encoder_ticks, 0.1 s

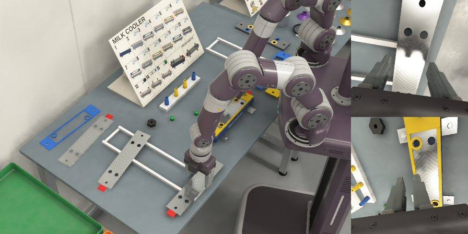R joints -40 3 55 100 -46 22 17, 342 -30 87, 25 -14 -96, -88 39 -28, 18. L joints 21 29 32 103 0 16 44, 378 314 36, 0 0 -100, -91 41 0, 68. Torso joints 754. Base. Camera 225 1334 1445, 15 -66 -73, -97 -23 0
1594,2081,2676,3188,1526,2295,2239,18,2292,2377,2416,3220,2051,2226,2547,68,754,0,0,2048

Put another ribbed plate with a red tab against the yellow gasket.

1654,2176,2515,3269,1740,2254,1983,18,2292,2377,2416,3219,2051,2226,2547,68,753,0,0,2048
